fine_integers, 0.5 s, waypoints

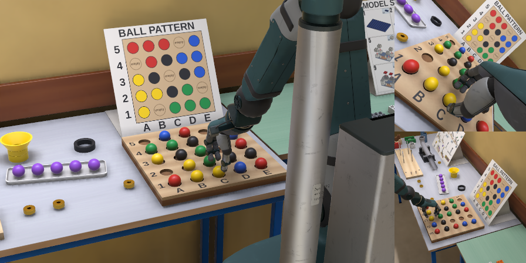R 506 -1 823, 3 0 -100, 100 -4 3, 36, tips 15 22 125, 24 73 125, 6 72 125. Base. Camera -686 645 1570, 80 -40 -44, -44 -90 1
50619,-55,82318,22469,21645,356,3556,1509,2176,12461,2431,7272,12518,596,7192,12511,0,0,0

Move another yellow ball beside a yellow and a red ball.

50658,-79,80167,22473,21652,331,2055,1513,2915,12459,2380,6457,12519,595,6473,12510,-13,0,3
